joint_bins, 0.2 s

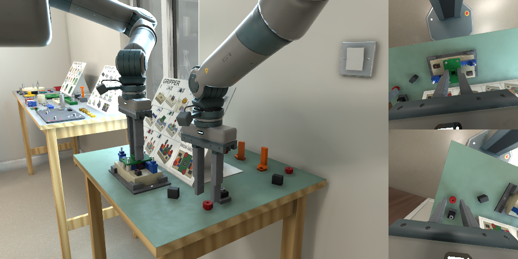R joints 76 52 -125 124 -128 59 -104, 392 -281 42, 0 1 -100, -18 98 1, 41. L joints 76 6 -121 122 -121 72 -56, 331 -19 75, 0 0 -100, 0 100 0, 25. Torso joints 913. Base. Camera -1 -801 367, 55 80 -25, 83 -56 0

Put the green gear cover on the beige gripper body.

126 126 128 126 126 129 130 81 128 129 128 128 129 127 127 80 128 128 128 128
